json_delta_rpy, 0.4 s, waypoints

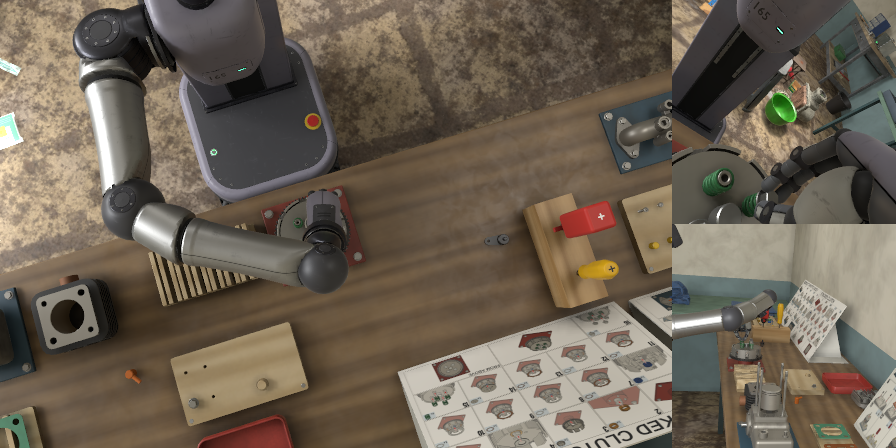R 417 73 116, 0 0 -100, -95 32 0, 7, tips 13 29 104, 20 47 105, 5 49 106, -8 34 54. Base. Camera 548 61 1122, -11 3 -99, 31 95 0

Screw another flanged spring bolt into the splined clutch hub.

{"arm": {"position": {"x": 0.9, "y": 0.3, "z": 0.4}, "rotation": {"roll": 0.4, "pitch": 0.1, "yaw": -37.8}, "grip": 0.00, "thumb": {"thumb_x": 1.0, "thumb_y": 9.0, "thumb_z": -3.0}, "index": {"index_x": -0.5, "index_y": -3.2, "index_z": -1.5}, "middle": {"middle_x": 0.0, "middle_y": -7.0, "middle_z": -3.0}, "ring": {"ring_x": 0.0, "ring_y": 0.0, "ring_z": -3.4}}, "base": {"forward": 0.0, "left": 0.2, "turn_left": 0.0}}
